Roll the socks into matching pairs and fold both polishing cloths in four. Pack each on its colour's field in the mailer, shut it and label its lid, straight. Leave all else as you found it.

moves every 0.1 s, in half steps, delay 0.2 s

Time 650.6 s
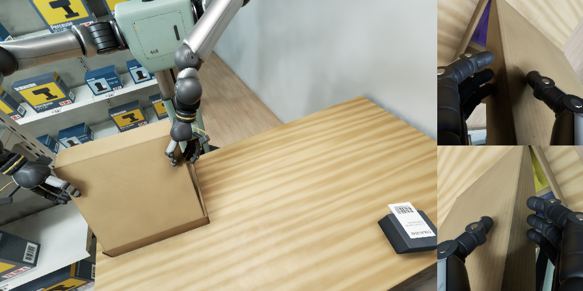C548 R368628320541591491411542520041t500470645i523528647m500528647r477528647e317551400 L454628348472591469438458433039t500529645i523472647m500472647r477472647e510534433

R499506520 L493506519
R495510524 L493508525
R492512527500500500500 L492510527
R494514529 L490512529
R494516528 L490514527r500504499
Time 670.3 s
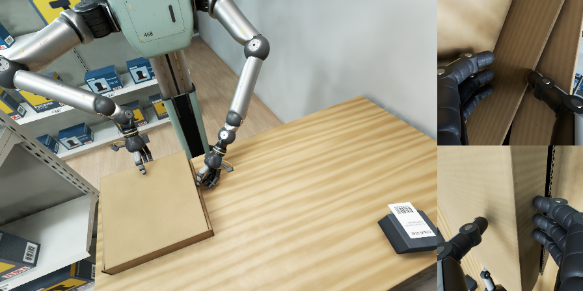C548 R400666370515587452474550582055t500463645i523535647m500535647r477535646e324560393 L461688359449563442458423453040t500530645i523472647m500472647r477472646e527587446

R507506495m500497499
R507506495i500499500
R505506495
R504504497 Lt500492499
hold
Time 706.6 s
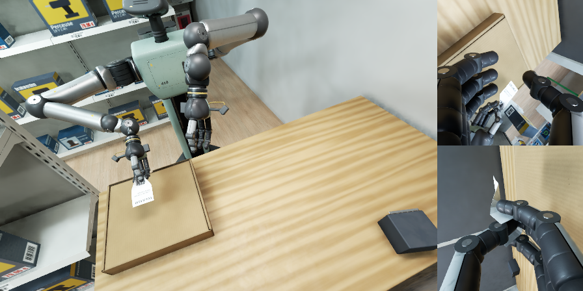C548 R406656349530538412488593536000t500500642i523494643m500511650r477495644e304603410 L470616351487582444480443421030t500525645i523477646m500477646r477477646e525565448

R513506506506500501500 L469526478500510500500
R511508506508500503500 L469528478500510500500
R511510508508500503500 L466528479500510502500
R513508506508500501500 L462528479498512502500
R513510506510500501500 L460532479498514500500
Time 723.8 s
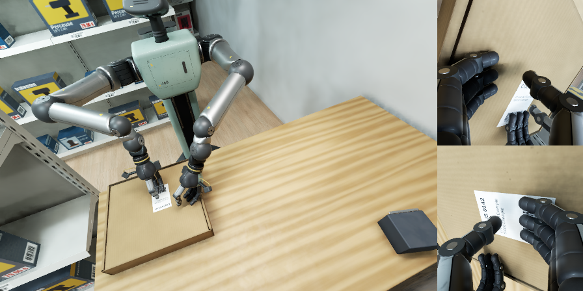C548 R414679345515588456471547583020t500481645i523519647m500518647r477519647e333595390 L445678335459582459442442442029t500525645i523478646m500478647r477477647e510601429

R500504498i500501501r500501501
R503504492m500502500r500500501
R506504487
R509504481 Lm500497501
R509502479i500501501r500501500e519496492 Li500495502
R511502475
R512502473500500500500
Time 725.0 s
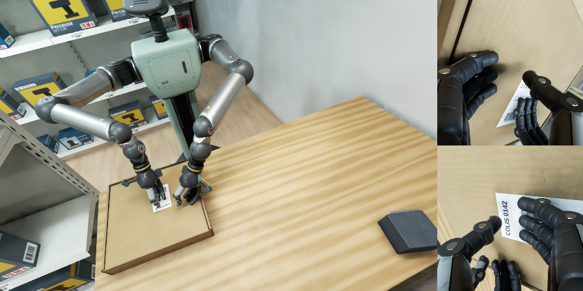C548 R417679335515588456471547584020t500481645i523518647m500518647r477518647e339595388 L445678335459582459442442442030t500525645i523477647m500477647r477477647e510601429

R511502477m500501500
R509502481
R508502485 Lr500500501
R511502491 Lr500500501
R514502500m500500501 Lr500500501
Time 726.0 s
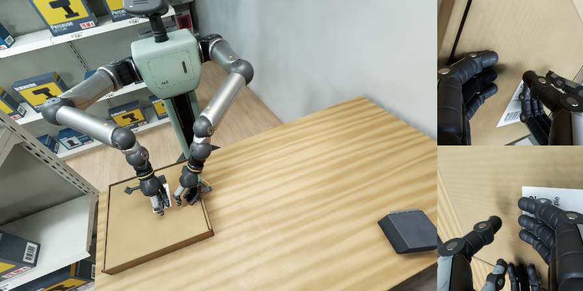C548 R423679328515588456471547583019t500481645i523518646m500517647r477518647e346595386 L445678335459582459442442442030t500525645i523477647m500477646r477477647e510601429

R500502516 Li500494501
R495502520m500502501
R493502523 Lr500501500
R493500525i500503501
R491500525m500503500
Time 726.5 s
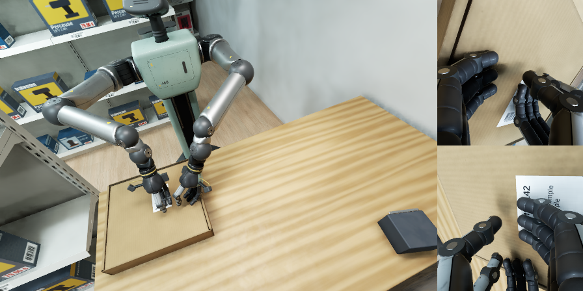C548 R424679332515588456471547583019t500481645i523517647m500517647r477517646e345595386 L445678335459582459442442442030t500525645i523477646m500477646r477477646e510601429

R492500527m500503500r500502501
R492502527m500503500e494492503
R490502527m500503500e494492503
R488502529r500502500e492498503
R490502529i500503500e490504503
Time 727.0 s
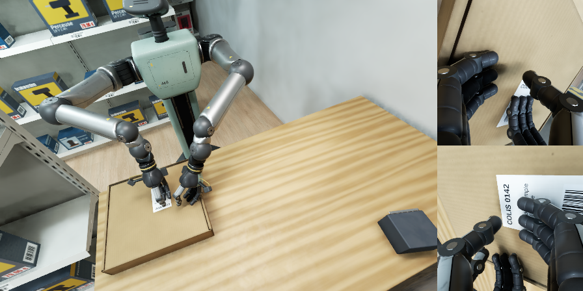C548 R422679338516588455471547583020t500481645i523517647m500518646r477518647e342594387 L445678335459582459442442442030t500525645i523477646m500477646r477477646e510601429

R490502529 Li500493502
R490502529m500502501
R490502529i500503501
R492502527i500503501
R492502527r500502501 Lm500498501
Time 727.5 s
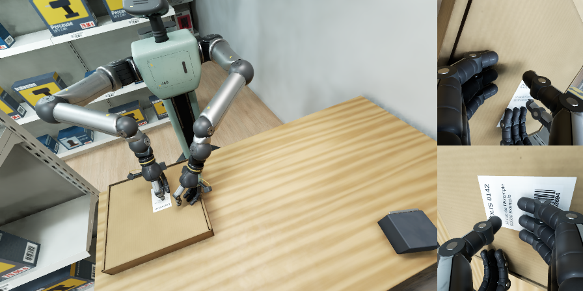C548 R419679345516588455471547583020t500481645i523518646m500518646r477518646e338594388 L445678335459582459442442442030t500525645i523477646m500477647r477477646e510601429

R491502525
R491502523
R493502519
R494502517m500502501
R496502512
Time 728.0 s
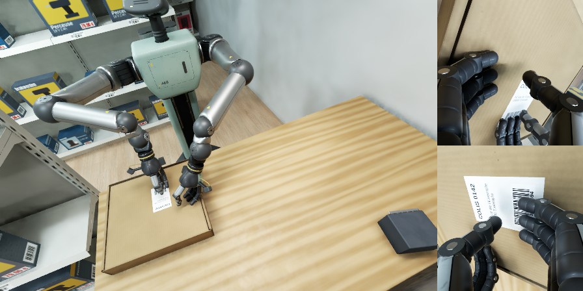C548 R417679351516588455471547583020t500481645i523518646m500518646r477518647e336594389 L445678335459582459442442442030t500525645i523477647m500477647r477477646e510601429

hold
hold
R499492504 L501488504
R499480504 L503472504
R501470504i500500501m500501500r500501500 L505460505i500497501m500500499
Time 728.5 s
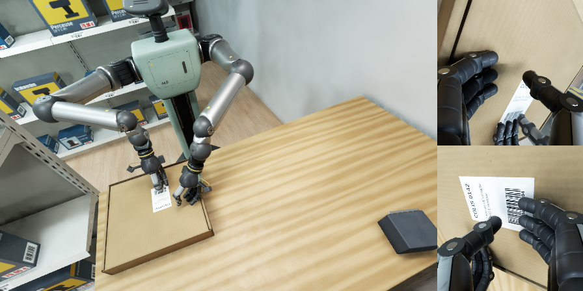C548 R417679352515588455471547583020t500481645i523518646m500518647r477518647e336594389 L445678335459582459442442442030t500525645i523477647m500477647r477477646e510601429

R501466504i500498500m500499500r500499500 L507454507t500501500i500502499m500500499r500498500
R501466504 L509454509498496500500t500503499m500498499r500496500
R502464502t500498500i500500499m500500499r500500499 L513456512498492500500t500502500i500503499m500499500r500498501
R502462502t500495500i500504499m500504499r500504499 L518460516500490502500t500505500i500499499m500496500r500496500
R500460502498500500500t500499500i500501500m500501500r500501500e503478504 L525458521498490502500t500502500i500500499m500499500r500498500
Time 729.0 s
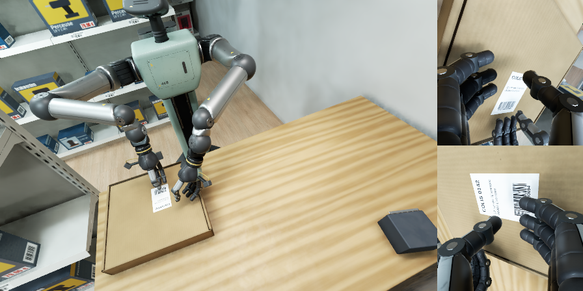C548 R416672353515588456471547583021t500481645i523519647m500519647r477519647e335590391 L447668336460582458443442441033t500526645i523473647m500475646r477475646e514594432

R498458502t500496500i500503500m500503500r500504500e501466508 L533458528498488502500t500505500i500496500m500495500r500495500
R496458501498500500500t500498500r500501500e498460512 L540458535498486502500t500501500i500499500m500499500r500499500
R494456501498500500500t500495500i500505500m500505500r500505500e496466512 L544460536498488502500t500504500i500496500m500496500r500496500e544476532
R494454501t500499500i500501500m500501500r500501500e496470512 L545462538498488502500t500501500i500499500m500499500r500499500
R494456501498500500500t500496500i500504500m500504500r500504500e494474511 L545462538500486502500t500505500i500495500m500496500r500495500
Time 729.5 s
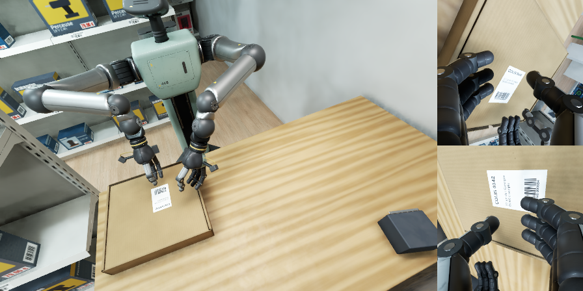C548 R416661352516588454471548583028t500476645i523522647m500522647r477522646e333581393 L455657342464580452451440436041t500530645i523472647m500471647r477471647e526588439

R492458501t500498500i500501500m500501500r500501500e494472513 L547464538500486502500t500502500i500499500m500499500r500499500
R492458499498500500500t500495500i500504500m500504500r500504500e494472513 L545464538498488502500t500505500i500496500m500496500r500496500
R492456499t500499500i500501500m500501500r500501500e496470516 L543464538498490502500t500501500i500499500m500499500r500499500
R492456499498500500500t500496500i500504500m500504500r500504500e494478513 L541464538498490502500t500504500i500496500m500495500r500496500
R492456499t500499500i500501500m500501500r500501500e494482511 L539468539500490500500t500501500i500499500m500498500r500499500
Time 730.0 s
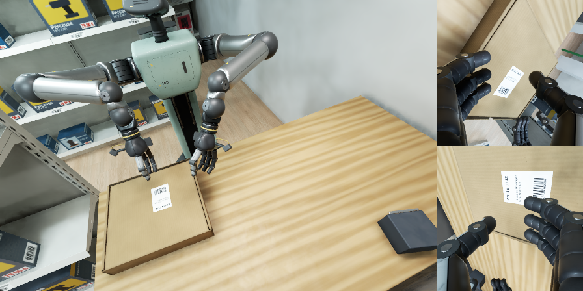C548 R414651352516587453471549582035t500473645i523525647m500525647r477525647e331575397 L467648351468579447460438432047t500533645i523468647m500469647r477468647e536584448

R492458499498498500500t500496500i500504500m500504500r500504500e494476515 L537468539500490500500t500505500i500495500m500495500r500495500
R492460501t500499500i500501500m500501500r500501500e493470519 L535470539500492500500t500502500i500499500m500499500r500499500
R492460503498498500500t500496500i500504500m500504500r500504500e492478517 L537472539498492500500t500505500i500495500m500496500r500496500
R491462505498498500500t500499500i500501500m500501500r500501500e492486513 L536474537498492502500t500502500i500499500m500499500r500499500
R491464505498498500500t500496500i500504500m500504500r500504500e491490511 L536476537500492502500t500505500i500495500m500496500r500495500
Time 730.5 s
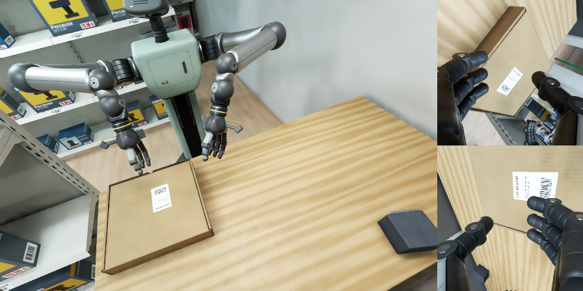C548 R411638351517586452471551581042t500469645i523529647m500529647r477529647e328567403 L479638362473578443467437430055t500537645i523464647m500464647r477464647e546580461

R491464505t500499500i500501500m500501500r500501500e492484515 L534478535500492500500t500501500i500499500m500499500r500498500
R491466505498498500500t500495500i500504500m500504500r500504500e494482515 L532482534500492500500t500504500i500496500m500496500r500495500
R492468503t500499500i500501500m500501500r500501500e494482515 L530482532500494500500t500501500i500499500m500498500r500499500
R492472503t500495500i500504500m500504500r500504500e494484513 L529482528498494500500t500505500i500495500m500495500r500496500
R494476503498500500500t500493500i500507500m500507500r500507500 L527486526500494500500t500507500i500493500m500493500r500493500
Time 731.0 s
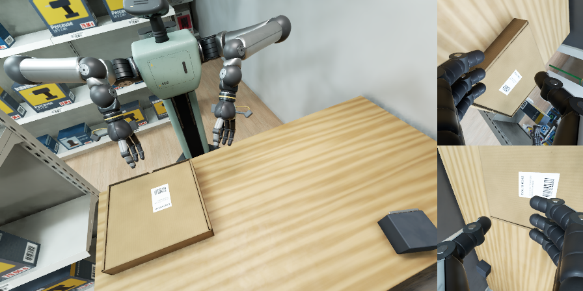C548 R409630352518585451469552580048t500467645i523532647m500532647r477532647e326564406 L487633370477577441473436428061t500540645i523461647m500461647r477461647e551579470

R496486503t500490500i500510500m500510500r500510500 L516490516500496500500t500511500i500490500m500490500r500490500
Rt500488500i500511500m500511500r500511500 Lt500512500i500489500m500489500r500488500
Rt500487500i500512500m500512500r500512500 Lt500513500i500488500m500488500r500488500
Rt500487500i500512500m500512500r500512500 Lt500513500i500488500m500488500r500488500
R500498502t500487500i500512500m500512500r500512500 Lt500513500i500488500m500488500r500488500
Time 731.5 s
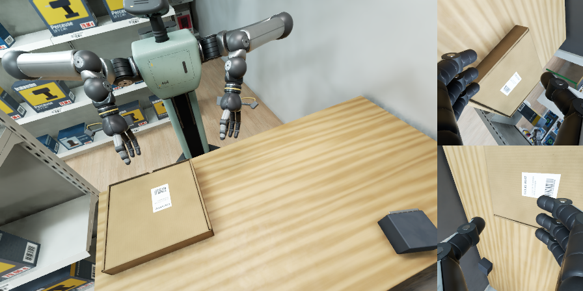C548 R408625352519585450469553579070t500456645i523543647m500543647r477543647e324561409 L493630375479577439475436428084t500551645i523450647m500449647r477449647e554579476

Rt500487500i500512500m500512500r500512500 L499498504t500512500i500488500m500488500r500488500
Rt500486500i500512500m500512500r500512500 Lt500513500i500489500m500488500r500490500
Rt500488500i500512500m500512500r500512500 Lt500512499i500492500m500489499r500492500
Rt500489500i500511500m500511500r500511500 Li500493500m500494500r500493500
Rt500490500i500511499m500508500r500511499 Lm500497500r500496500
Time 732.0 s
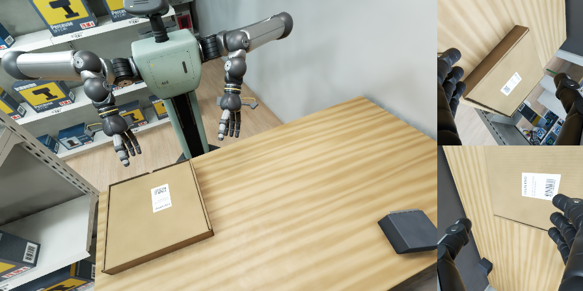C548 R408625352519585450469553579106t500438646i523561647m500561647r477561647e324561409 L493630375479577439475436427121t500569645i523431647m500430647r477431647e554579476

Rt500494500m500507499 Lt500502500
Rt500494500r500504500
Rt500497499
Rm500501500
hold
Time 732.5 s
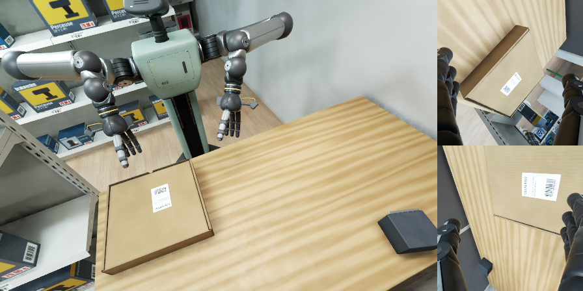C548 R408625352519585450469553579126t500425646i523574646m500573646r477575646e324561409 L493630375479577439475436427126t500576645i523426647m500426647r477426647e554579476

hold
hold
hold
hold
hold
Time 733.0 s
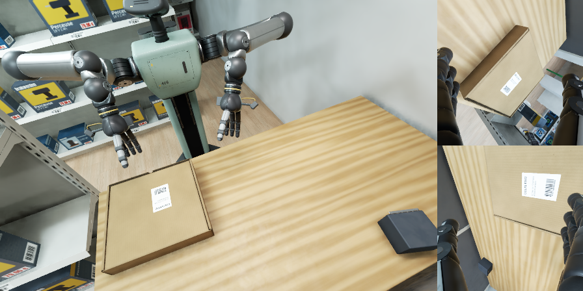C548 R408625352519585450469553579126t500425645i523574646m500574646r477574647e324561409 L493630375479577439475436427126t500576645i523426647m500426647r477426647e554579476

hold
hold
hold
hold
hold
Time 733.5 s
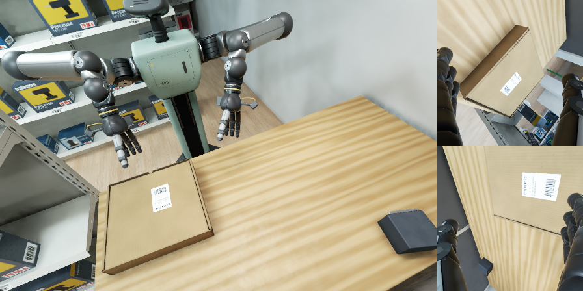C548 R408625352519585450469553579126t500425645i523574646m500574646r477574647e324561409 L493630375479577439475436427126t500576645i523426647m500426647r477426647e554579476

done
